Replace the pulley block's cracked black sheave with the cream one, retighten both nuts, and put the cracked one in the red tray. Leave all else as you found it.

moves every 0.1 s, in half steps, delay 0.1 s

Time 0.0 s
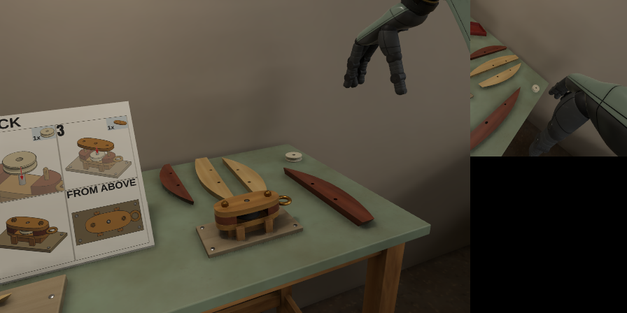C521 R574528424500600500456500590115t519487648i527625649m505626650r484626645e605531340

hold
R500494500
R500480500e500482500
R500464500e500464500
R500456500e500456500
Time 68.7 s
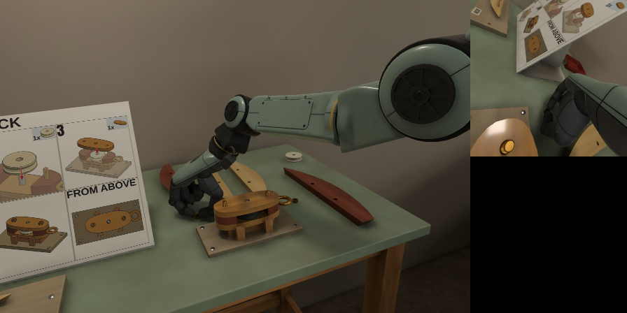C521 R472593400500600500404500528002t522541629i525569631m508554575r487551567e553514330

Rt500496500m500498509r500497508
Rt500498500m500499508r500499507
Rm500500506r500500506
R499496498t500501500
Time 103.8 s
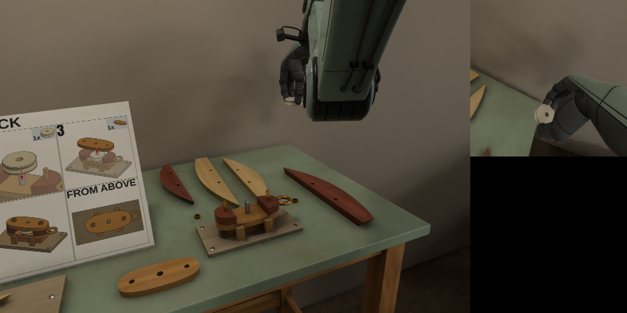C521 R539542478500600500480500598044t519522649i531584650m508585650r487551567e538520371

hold
hold
hold
hold
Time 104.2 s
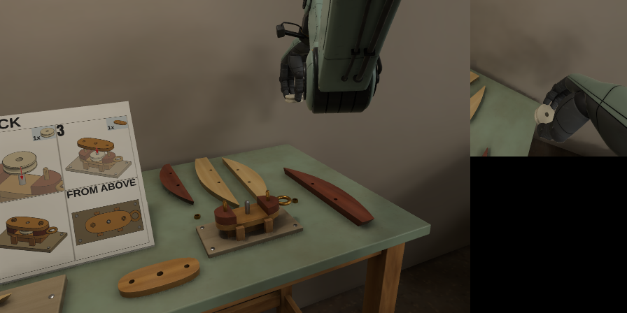C521 R539541478500600500480500598044t519522649i531584650m508585650r487551567e538517371

hold
hold
B494500500
B484500500
B474500500
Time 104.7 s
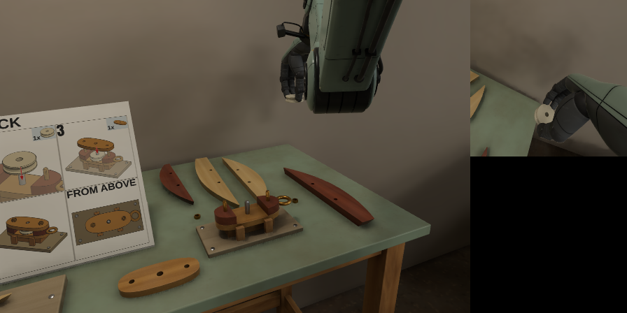C521 R541541477500600500480500598044t519522649i531584650m508585650r487551567e541517370

B466500500
B458500500
B452500500
B447500500
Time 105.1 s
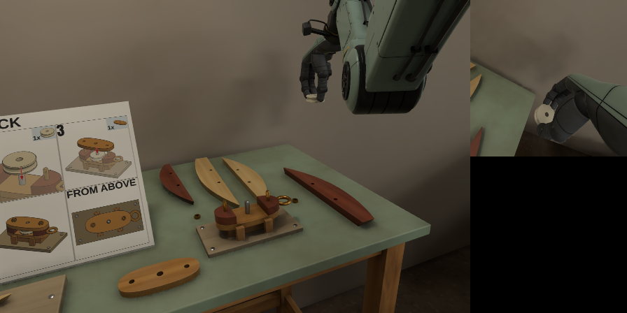C521 R559540470500600500480500598044t519522649i531584650m508585650r487551567e558517363

B443500500
B441500500
B441500500
B443500500
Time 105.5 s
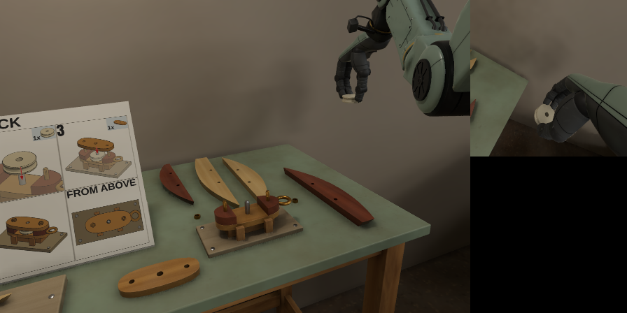C521 R580540462500600500480500598044t519522649i531584650m508585650r487551567e575517357

B446500500
B450500500
B456500500
B464500500
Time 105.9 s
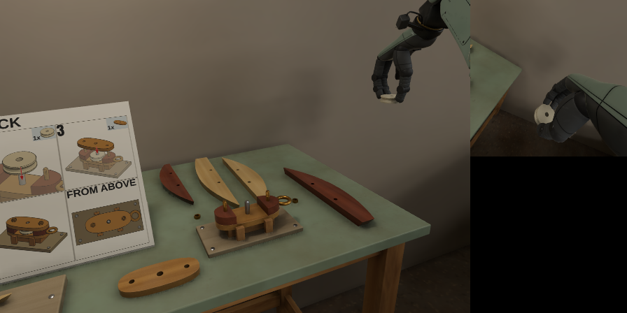C521 R602540454500600500480500598044t519522649i531584650m508585650r487551567e598517348

R497500499 B472500500
Rt499516497m500491497 B481500500
B491500500
hold
